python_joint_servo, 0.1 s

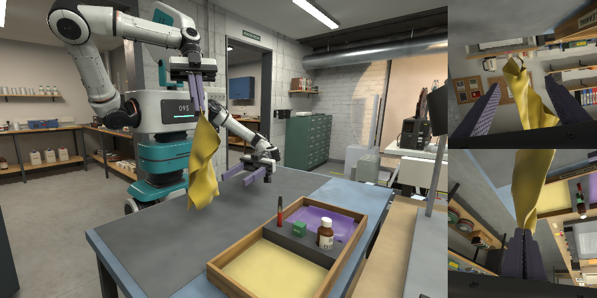R joints 149 28 -112 111 -77 91 -79, 456 -172 351, 53 -31 -79, 50 87 0, 2. L joints 40 42 -57 101 132 -39 -79, 450 -27 124, 8 -99 -12, 100 8 0, 75. Torso joints 371. Base. Camera 892 -532 364, -68 70 -20, 72 70 -1
right.servo_j([2.592, 0.485, -1.954, 1.937, -1.337, 1.593, -1.372])
right.gripper.move(0.002)
left.servo_j([0.704, 0.737, -0.992, 1.755, 2.308, -0.688, -1.372])
left.gripper.move(0.075)
torso.move(0.371)
base.move(0.000, 0.000, 0.000)

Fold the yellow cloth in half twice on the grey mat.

right.servo_j([2.592, 0.485, -1.954, 1.938, -1.338, 1.592, -1.372])
right.gripper.move(0.004)
left.servo_j([0.778, 0.788, -1.125, 1.898, 2.163, -0.469, -1.172])
